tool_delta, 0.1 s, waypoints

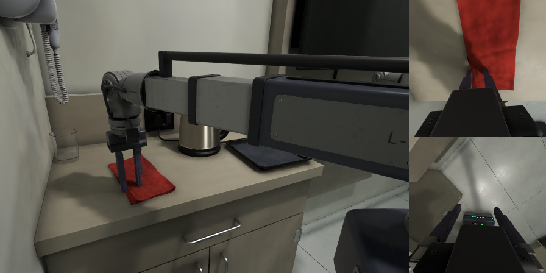R 631 310 843, 0 100 0, 95 0 -32, 80. L -173 310 510, 1 100 1, 84 -1 54, 26. Camera 328, 1 34 94, 100 -3 0

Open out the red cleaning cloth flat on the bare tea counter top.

R500500500500500500500 L499500500500500501474
